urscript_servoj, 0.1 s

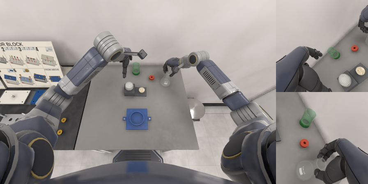R joints 49 54 -77 76 61 -56 -16, 582 -198 112, 0 0 -100, 82 58 0, 25, tips 15 26 124, 24 66 125, 6 66 125, -9 40 62, -21 39 56. L joints 23 55 -61 105 28 -96 43, 505 55 257, 0 0 -100, -99 17 0, 96, tips 15 12 123, 23 -106 124, 6 -106 125, -10 -40 66, -21 -39 59. Torso joints 709. Base. Head 0 60. Camera 101 -1 704, 50 0 -87, 0 -100 0
servoj([0.8474, 0.9350, -1.3369, 1.3215, 1.0651, -0.9767, -0.2759]) # right
rq_move(188) # right
set_thumb([0.015, 0.026, 0.124]) # right
set_index([0.024, 0.066, 0.125]) # right
set_middle([0.006, 0.066, 0.125]) # right
set_ring([-0.009, 0.040, 0.062]) # right
set_little([-0.021, 0.039, 0.056]) # right
servoj([0.3984, 0.9530, -1.0689, 1.8274, 0.4863, -1.6823, 0.7533]) # left
rq_move(0) # left
set_thumb([0.015, 0.012, 0.123]) # left
set_index([0.023, -0.106, 0.124]) # left
set_middle([0.006, -0.106, 0.125]) # left
set_ring([-0.010, -0.040, 0.066]) # left
set_little([-0.021, -0.039, 0.059]) # left
set_torso([0.709])
set_base([0.000, 0.000, 0.0000])
set_head([0.0004, 1.0473])

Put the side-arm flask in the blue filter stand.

servoj([0.8500, 0.9364, -1.3363, 1.3308, 1.0623, -0.9825, -0.2689]) # right
rq_move(227) # right
set_thumb([0.016, 0.042, 0.120]) # right
set_index([0.023, 0.057, 0.123]) # right
set_middle([0.006, 0.057, 0.122]) # right
set_ring([-0.010, 0.040, 0.059]) # right
set_little([-0.020, 0.040, 0.054]) # right
